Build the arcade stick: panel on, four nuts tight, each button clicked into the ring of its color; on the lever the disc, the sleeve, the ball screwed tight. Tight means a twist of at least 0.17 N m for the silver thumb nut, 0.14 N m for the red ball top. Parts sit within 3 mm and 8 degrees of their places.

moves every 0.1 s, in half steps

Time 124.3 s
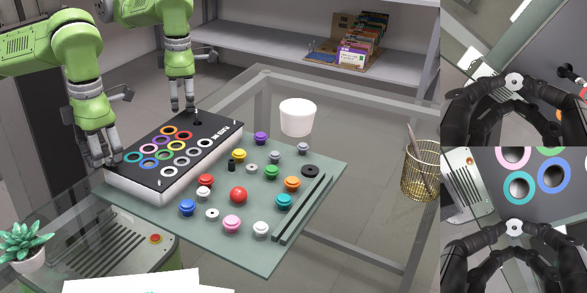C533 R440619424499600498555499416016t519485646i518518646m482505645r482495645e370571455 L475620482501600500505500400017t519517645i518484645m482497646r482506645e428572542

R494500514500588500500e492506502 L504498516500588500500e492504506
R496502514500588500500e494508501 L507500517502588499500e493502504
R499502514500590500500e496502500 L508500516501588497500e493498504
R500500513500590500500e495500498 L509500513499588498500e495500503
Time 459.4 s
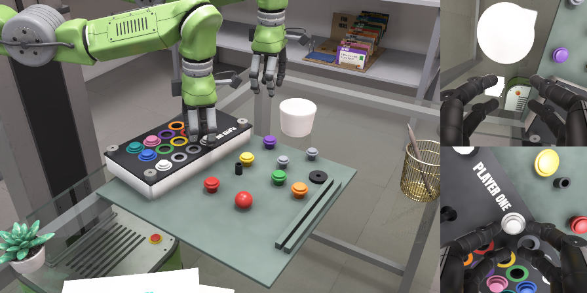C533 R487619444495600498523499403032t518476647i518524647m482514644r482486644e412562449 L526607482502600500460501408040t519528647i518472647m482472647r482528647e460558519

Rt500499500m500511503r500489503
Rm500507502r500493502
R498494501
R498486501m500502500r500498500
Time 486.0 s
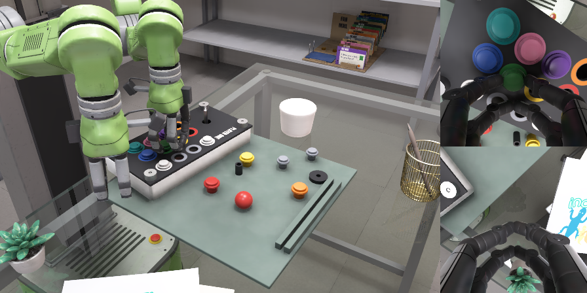C533 R456609386495600498523499403000t518496646i518505646m482505646r482496646e398559436 L473620439498600500526501596024t519519647i518479647m482494642r482507643e446582507

Rt500509496 Lt500502500i500498500m500498500r500502500
Lt500502500i500498500m500497500r500503500
L499500503t500502500i500498499m500497500r500503500
Lt500505500i500495499m500491501r500509501
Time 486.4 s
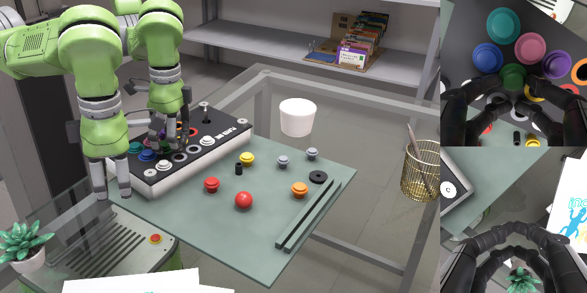C533 R456609386495600498523499403000t518495647i518506647m482506646r482495646e398559436 L473620439498600500526501596031t519523647i518476647m482491643r482510643e446582507

Lt500506500i500494500m500486503r500514503
Lt500504500i500496500m500486503r500514503
Lt500501500i500501500m500490503
L498496501i500502500m500494502r500506502
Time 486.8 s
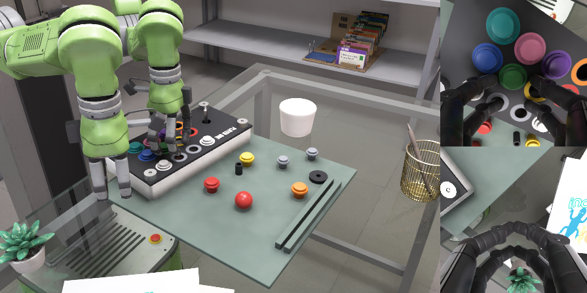C533 R456609386495600498523499403000t518495647i518506647m482506646r482495646e398559436 L473620439498600500526501596041t519528647i518471647m482477646r482524646e446582507

L499490503t500499500r500503501
L501484502t500496500i500503500m500502501r500498501
L499486503t500491500i500508500m500509500r500492500
L497490504t500487500i500512500m500513500r500487500
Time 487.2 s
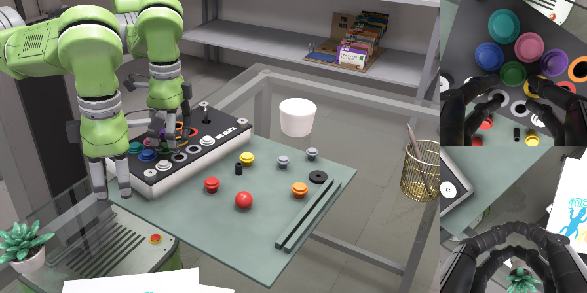C533 R456609386495600498523499403000t518495647i518506647m482506646r482495646e398559436 L473617439498600499526501596032t519524647i518475647m482477647r482524647e446581506

Lt500492500i500512500m500506500r500494500
Lt500494500i500506500m500506500r500494500
Lt500497499i500503499m500504499r500496499
Lt500494498i500507497m500510497r500491497
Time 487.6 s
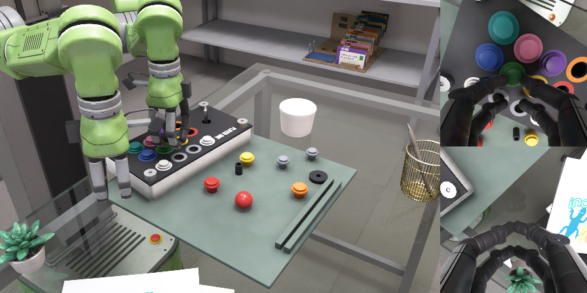C533 R456609386495600498523499403000t518495647i518506647m482506646r482495646e398559436 L473617440498600500526501596012t519514647i518486647m482486647r482515647e446581506

Lt500495500i500505500m500505500r500495500
Lm500504501r500496501
Lt500497501i500502501m500503501r500498501
Lt500495500i500504500m500505500r500495500
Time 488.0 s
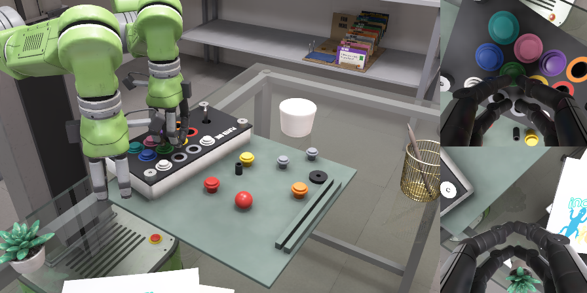C533 R456609386495600498523499403000t518495647i518506647m482506646r482495646e398559436 L473617440498600500526501596002t519509647i518490647m482492647r482509647e446581506

Li500505500r500495500
L499502503t500499500i500501500m500502500r500499500
L499506503t500495498i500507497m500508497r500493497
L500510500t500491496i500512494m500513494r500488494
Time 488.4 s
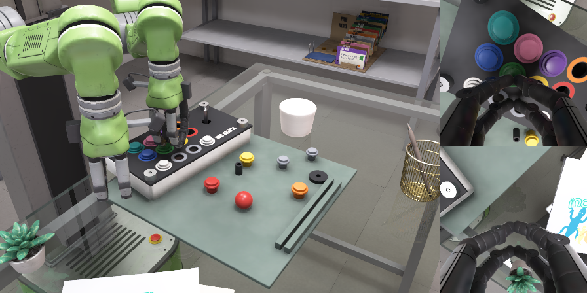C533 R456609386495600498523499403000t518495647i518506647m482506646r482495646e398559436 L473617440498600499526501596000t519506647i518493647m482494647r482507647e446581507

L501512502t500489495i500514493m500516492r500485493
L499512503
Li500513494
hold
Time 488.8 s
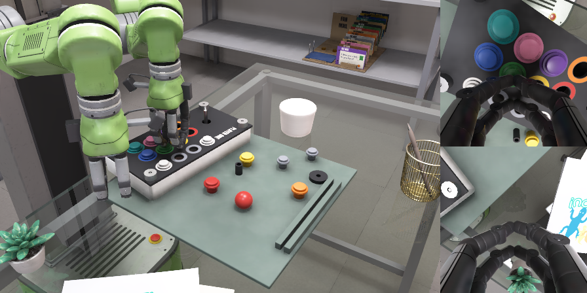C533 R455609386495600498523499403000t518495647i518506647m482506646r482495646e399559436 L473618440498600499526501596000t519505646i518494646m482495647r482506647e446581506

hold
L498502501
L501494502500498500500m500514493
L516486500500494500500t500494497i500509496m500510495r500490495
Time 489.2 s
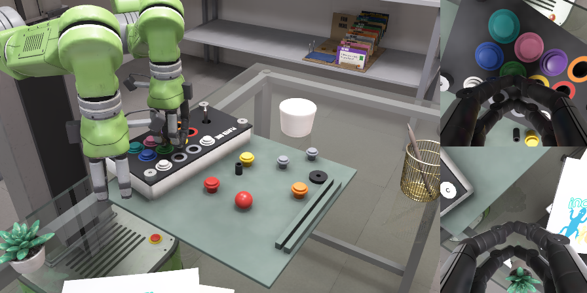C533 R456609386495600498523499403000t518495647i518506647m482506646r482495646e399559436 L474617439498600500525501597000t519505646i518494646m482495647r482506647e446581506

L537482501499490498500t500500499i500503499m500502498r500497498
L559486505499486498500t500509500i500493500m500491500r500507500
L577490509500482500500t500503500i500498500m500496500r500502500
L589494505500480500500t500507500i500493500m500492500r500507500
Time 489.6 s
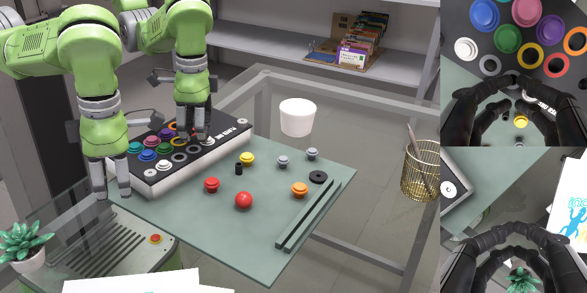C533 R455609386495600498523499403000t518495647i518506647m482506646r482495646e398559436 L488615440498600500514501599004t519510646i518490646m482490647r482510646e451578503

L596496501499478498500t500503500i500496500m500496500r500504500
L598498500499478498500t500508500i500491500m500492500r500509500
L592502503499478498500t500503500i500497500m500497500r500503500
L580504505499482498500t500507500i500493500m500493500r500507500
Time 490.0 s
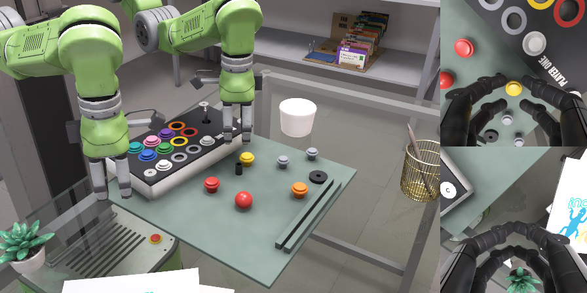C533 R456609386495600498523499403000t518495647i518506647m482506646r482495646e398559436 L509615440498600500497500600017t519517646i518484646m482484646r482516646e462576498

L565504506499486498500t500503500i500497500m500497500r500503500
L543502504499490498500t500508500i500492500m500492500r500508500
L523502501499494498500t500508500i500491500m500491500r500509500
L510500502
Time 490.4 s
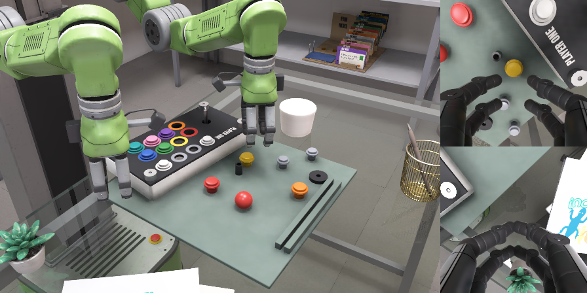C533 R456609386495600498523499403000t518495647i518506647m482506646r482495646e398559436 L518616441498600499491501600034t519526646i518475646m482475647r482525646e468575496

L501498502
hold
hold
L498510501
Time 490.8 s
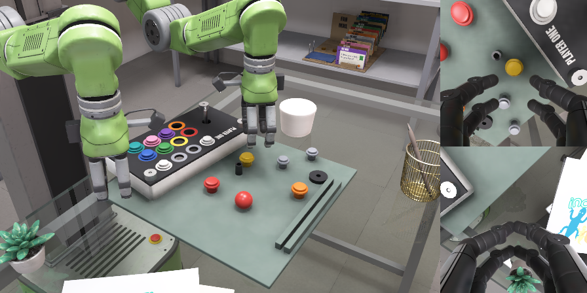C533 R456609386495600498523499403000t518495647i518506647m482506646r482495646e398559436 L518616441498600499491501600039t519528646i518473646m482472647r482528646e468575496

L496526502
L496542502
L496554502
L497544499
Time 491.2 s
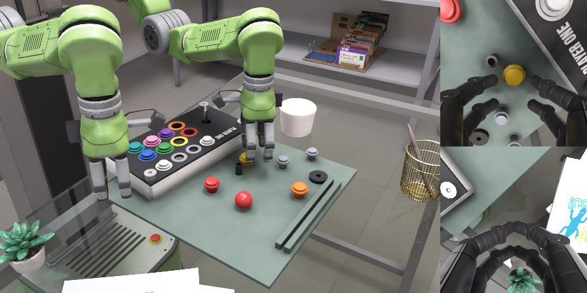C533 R456609386495600498523499403000t518495647i518506647m482506646r482495646e398559436 L517626441498600500491500600039t519528646i518473646m482472647r482528646e467578497

L497528499
L496514502
hold
hold
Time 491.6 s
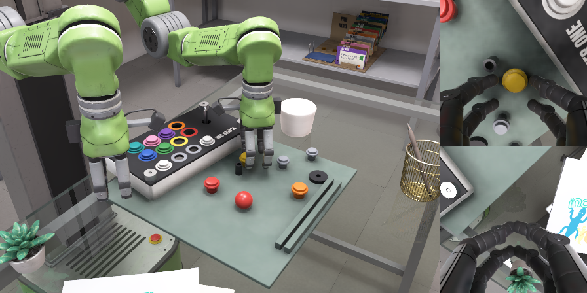C533 R456609386495600498523499403000t518495647i518506647m482506646r482495646e398559436 L517629440498600499491501600039t519528646i518473646m482472647r482528646e467580497

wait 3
Lt500495500i500504500m500505500r500495500
Lt500489500i500510500m500511500r500489500
Li500511500m500511500r500489500
Lt500498499i500504499m500504499r500496499
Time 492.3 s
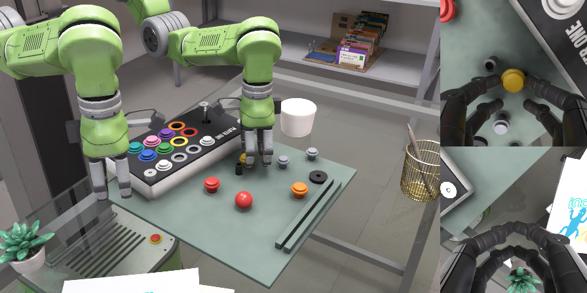C533 R456609386495600498523499403000t518495647i518506647m482506646r482495646e398559436 L517629440498600499491501600028t519521647i518477647m482481647r482519647e467580497

Lt500496497i500508497m500505497r500495497
Lt500492496i500513495m500508496r500492496
Li500512496
Lt500490497i500513496m500506498r500494498
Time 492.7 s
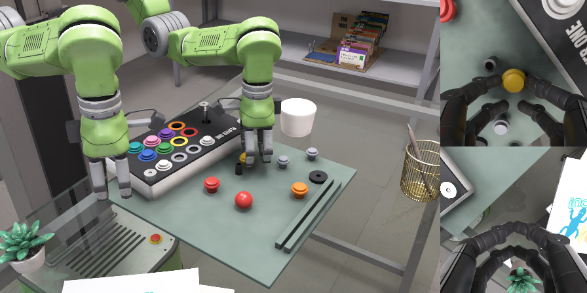C533 R456609386495600498523499403000t518495647i518506647m482506646r482495646e398559436 L517629440498600499491501600027t519522646i518478646m482488643r482512643e467580497

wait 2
Lm500501500r500499500
L499496503
L500490504
L502482504
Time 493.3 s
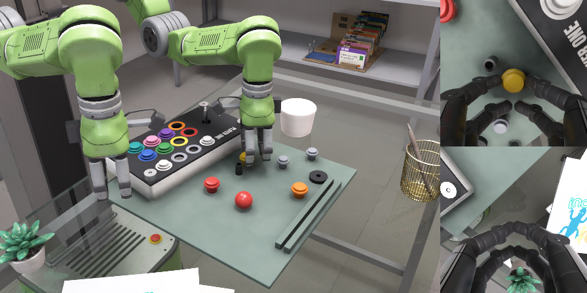C533 R456609386495600498523499403000t518495647i518506647m482506646r482495646e398559436 L517628441498600499491501600027t519521646i518478646m482491642r482509642e467580497

L501474502
L498460501
L492446502
L472440506500498500500
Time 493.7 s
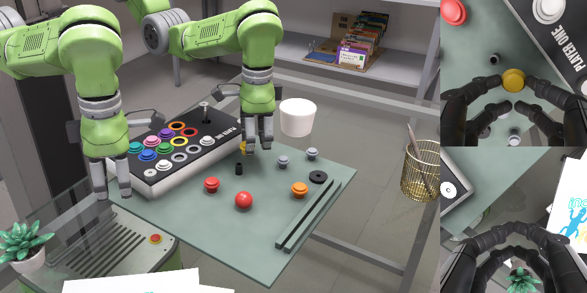C533 R456609386495600498523499403000t518495647i518506647m482506646r482495646e398559436 L517620441499600499491501600027t519521646i518478646m482491642r482509642e467577497

L440446514
L414456521
L400466526501498502500
L397482528
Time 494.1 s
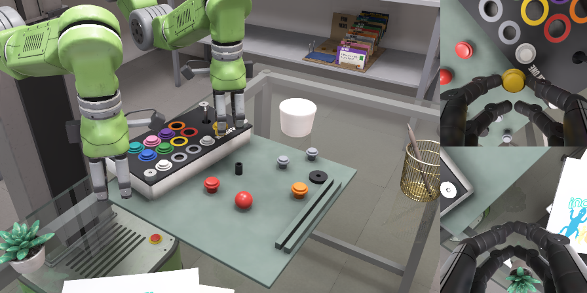C533 R456609386495600498523499403000t518495647i518506647m482506646r482495646e398559436 L500610444499600498490502599027t519521646i518478646m482491642r482509642e457576503

L400498526
L416514520
L435528514503498501500
L459532508
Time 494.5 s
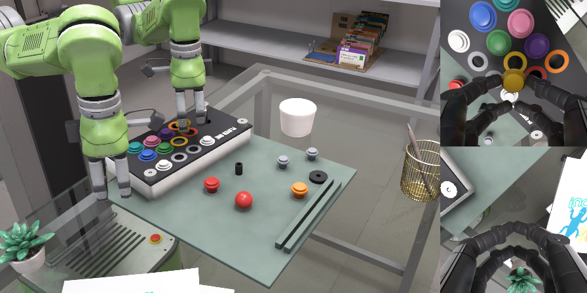C533 R455609386495600498523499403000t518495647i518506647m482506646r482495646e398559436 L482612449499600499489501599027t519521646i518478646m482491642r482509642e447578511

L484528504
L498518501499500503500
hold
L499500503
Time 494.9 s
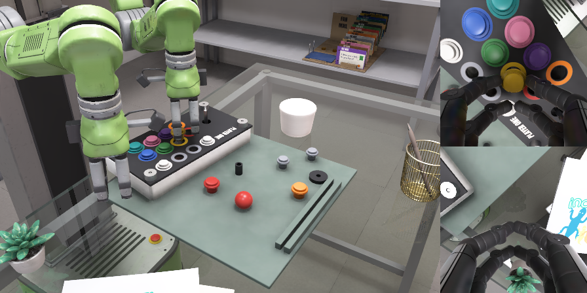C533 R456609386495600498523499403000t518495647i518506647m482506646r482495646e398559436 L480616449498600499489501599027t519521646i518478646m482491642r482509642e446581512

hold
hold
hold
L500502500
L500506500
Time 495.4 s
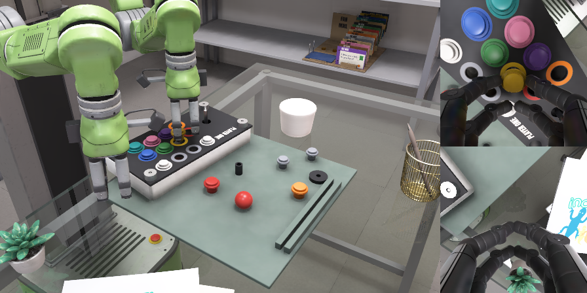C533 R456609386495600498523499403000t518495647i518506647m482506646r482495646e398559436 L480617449498600499489501599027t519521646i518478646m482491642r482509642e446581512

hold
hold
hold
L498500501
L500502500e502496499
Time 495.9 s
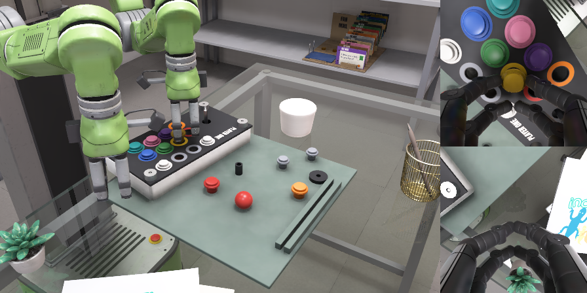C533 R456609386495600498523499403000t518495647i518506647m482506646r482495646e398559436 L480617448498600499489501599027t519521646i518478646m482491642r482509642e446581512

L500506500e501496502
L501508502e501500502
L499506503e500502500
Lt500491498i500513496m500501500r500499500e502500499
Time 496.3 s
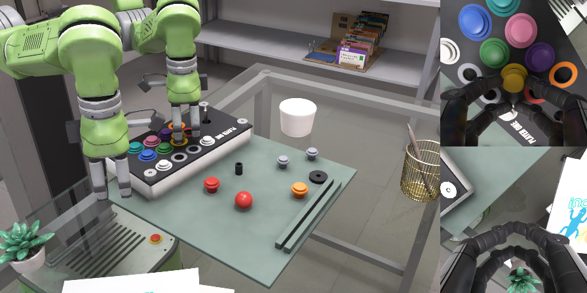C533 R456609386495600498523499403000t518496647i518506647m482505646r482496646e398559436 L480619448498600499489501599025t519520646i518479646m482491642r482509642e446581512

L498498501
Rr500513494
Lt500490497i500513496m500502500r500498500
L499502503
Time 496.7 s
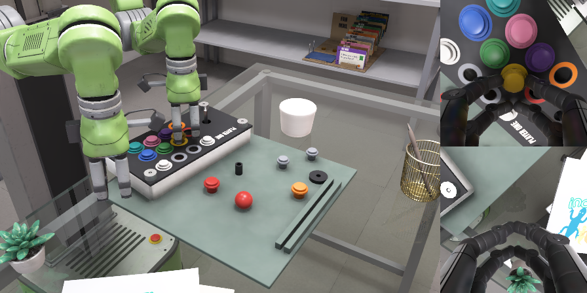C533 R456609386495600498523499403000t518496647i518506647m482506646r482495646e398559436 L480619448498600499489501599024t519520647i518480646m482492642r482508642e446581512

L499506503t500492498i500510497m500501500r500499500
Lt500497499i500504499m500500499r500501500
Lt500500499i500501500m500499500
Lt500501500i500500499m500498500r500502500
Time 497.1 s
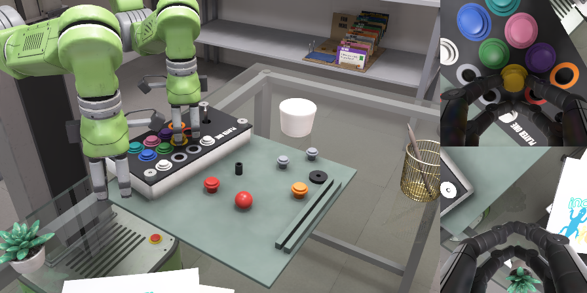C533 R456609386495600498523499403000t518496646i518505647m482506646r482496646e398559436 L480620448498600499489501599027t519521647i518479646m482492642r482508642e446582513

Rr500512494 Lt500502500i500498500m500497501r500503500
Ri500486493 Lt500502500i500498499m500496500r500503500
Lt500505500i500495500m500491501r500509501
Lt500506500i500493500m500487503r500513503
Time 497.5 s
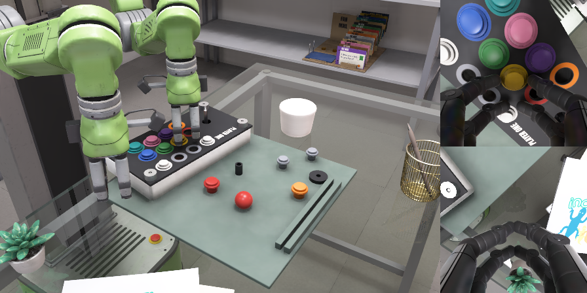C533 R456609386495600498523499403000t518496647i518506647m482506646r482495646e398559436 L480620448498600499489501599035t519526647i518475646m482486643r482514643e446582513

Lt500503500i500495501m500487503r500513503
Li500499501m500490503r500509503
L498498501r500505502
L498490501i500502500m500497501r500503501
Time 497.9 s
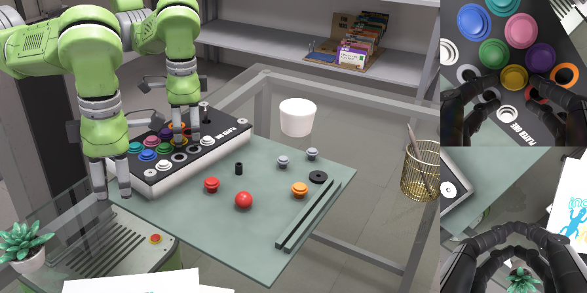C533 R456609386495600498523499403000t518496647i518506647m482506646r482495646e398559436 L480619448498600499489501599039t519528647i518472647m482474646r482525647e446582513

L499482503t500497500i500503500m500502500r500498500
L501484502t500491500i500508500m500508500r500492500
L501492502t500488500i500512500m500512500r500488500
Lt500489500i500512500m500510500r500490500
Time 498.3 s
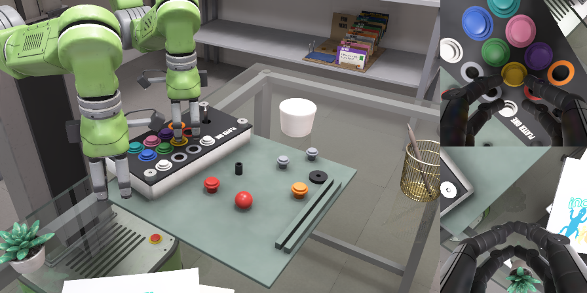C533 R456609386495600498523499403000t518496647i518506647m482506646r482495646e398559436 L480617448498600499489501599021t519518647i518481647m482482647r482517647e446580512

L499498503t500496498i500506498m500505498r500494498
Lt500498500i500502500m500502500r500498500
Lt500495500i500505500m500504500r500496500
Lt500497501i500503501m500503501r500497501
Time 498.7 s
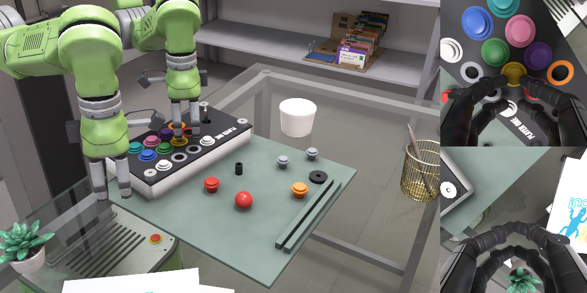C533 R456609386495600498523499403000t518496647i518506647m482506646r482495646e398559436 L480617448498600499489501599009t519512647i518487647m482487646r482512646e446580512

Lt500495500i500505500m500504500r500496500
Lt500495500i500505500m500504500r500495500
Li500505500m500505500r500495500
Lt500495500i500505500r500495500
